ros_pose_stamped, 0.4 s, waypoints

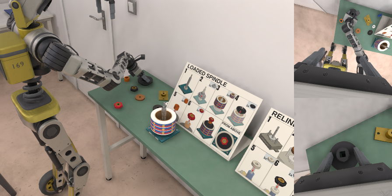R 618 -56 41, 62 -17 -77, -25 -97 0, 66. L 404 -12 471, 0 0 -100, 0 -100 0, 110. Base. Camera -264 -1153 893, 51 63 -58, 78 -63 0
right_pose: {position: {x: 0.6175, y: -0.0561, z: 0.0413}, orientation: {x: 0.933, y: -0.120, z: 0.337, w: 0.045}}
right_gripper: {position: 0.0656}
left_pose: {position: {x: 0.4037, y: -0.0123, z: 0.4709}, orientation: {x: 1.000, y: 0.001, z: 0.001, w: 0.000}}
left_gripper: {position: 0.1100}
base: {forward: 0.0000, left: 0.0000, turn_left: 0.000}

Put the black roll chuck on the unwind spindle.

right_pose: {position: {x: 0.6176, y: -0.0561, z: 0.0412}, orientation: {x: 0.933, y: -0.120, z: 0.337, w: 0.045}}
right_gripper: {position: 0.0293}
